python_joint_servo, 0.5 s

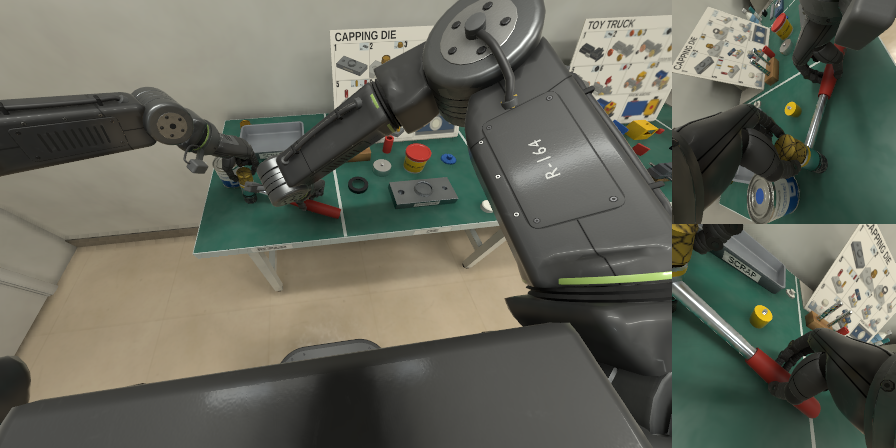R joints 111 0 -127 101 71 -71 129, 496 18 36, 0 0 -100, 92 -40 0, 19, tips 13 22 104, 20 53 105, 6 54 105, -9 36 47, -18 35 43. L joints 110 47 -119 101 99 -41 -11, 548 159 99, 7 15 -99, -52 85 9, 17, tips 12 -18 104, 13 -60 105, 5 -36 55, -8 -33 49, -18 -34 45. Torso joints 585. Base. Camera 122 -8 492, 54 -7 -84, -13 -99 0
right.servo_j([1.933, 0.006, -2.216, 1.769, 1.238, -1.240, 2.260])
right.gripper.move(0.019)
right.move_thumb(0.013, 0.022, 0.104)
right.move_index(0.020, 0.053, 0.105)
right.move_middle(0.006, 0.054, 0.105)
right.move_ring(-0.009, 0.036, 0.047)
right.move_little(-0.018, 0.035, 0.043)
left.servo_j([1.924, 0.815, -2.076, 1.769, 1.728, -0.723, -0.192])
left.gripper.move(0.017)
left.move_thumb(0.012, -0.018, 0.104)
left.move_index(0.013, -0.060, 0.105)
left.move_middle(0.005, -0.036, 0.055)
left.move_ring(-0.008, -0.033, 0.049)
left.move_little(-0.018, -0.034, 0.045)
torso.move(0.585)
base.move(0.000, 0.000, 0.000)

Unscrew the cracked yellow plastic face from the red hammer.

right.servo_j([1.929, 0.005, -2.219, 1.766, 1.236, -1.238, 2.260])
right.gripper.move(0.004)
right.move_thumb(0.015, 0.040, 0.098)
right.move_index(0.019, 0.044, 0.102)
right.move_middle(0.005, 0.047, 0.102)
right.move_little(-0.017, 0.034, 0.043)
left.servo_j([1.933, 0.768, -2.088, 1.993, 0.961, -1.005, 1.204])
left.gripper.move(0.002)
left.move_thumb(0.015, -0.032, 0.101)
left.move_index(0.015, -0.045, 0.101)
left.move_middle(0.005, -0.037, 0.053)
left.move_ring(-0.009, -0.035, 0.047)
left.move_little(-0.018, -0.035, 0.042)
